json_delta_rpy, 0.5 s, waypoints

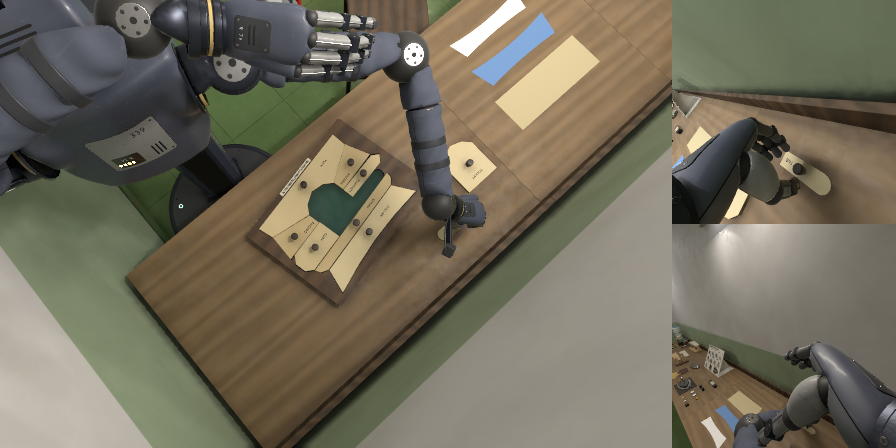R 210 352 699, -25 73 -64, 79 54 30, 96, tips 15 -12 123, 21 106 124, 4 106 125, -13 107 122, -28 104 102. L 491 597 73, 0 -1 -100, -37 -93 1, 38, tips 15 -20 125, 22 -73 125, 4 -73 125, -13 -74 122, -28 -75 109. Camera 524 212 1181, -15 8 -99, 43 91 1

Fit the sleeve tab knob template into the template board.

{"right": {"position": {"x": 0.0, "y": 0.2, "z": -0.1}, "thumb": {"thumb_x": -0.1, "thumb_y": 0.0, "thumb_z": 0.0}}, "left": {"position": {"x": -0.4, "y": -0.1, "z": -45.1}, "rotation": {"roll": 0.4, "pitch": -0.2, "yaw": 2.0}, "thumb": {"thumb_x": 0.2, "thumb_y": 0.1, "thumb_z": 0.0}, "index": {"index_x": 0.0, "index_y": -0.1, "index_z": 0.0}, "middle": {"middle_x": 0.0, "middle_y": -0.1, "middle_z": 0.0}, "ring": {"ring_x": 0.0, "ring_y": -0.1, "ring_z": 0.0}, "little": {"little_x": 0.0, "little_y": -0.2, "little_z": 0.0}}}
